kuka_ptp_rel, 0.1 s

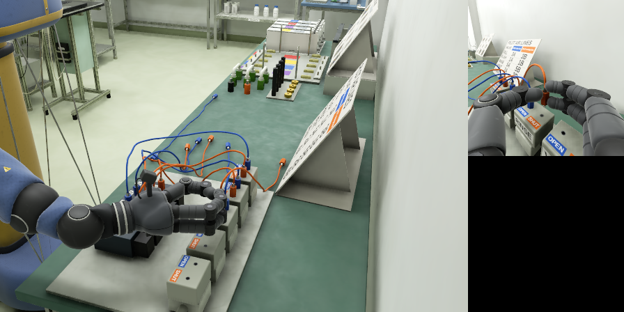R joints 48 58 -76 58 21 43 168, 985 -577 142, 77 64 -4, 64 -77 2, 4, tips 0 -17 158, 15 8 160, -15 13 160. Torso joints 850. Camera 1177 -1232 622, -22 84 -49, 97 26 2

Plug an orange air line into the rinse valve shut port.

PTP_REL {A1 -0.37, A2 -0.37, A3 0.45, A4 -0.48, A5 0.43, A6 0.44, A7 -0.01}
GRIP(0.0)
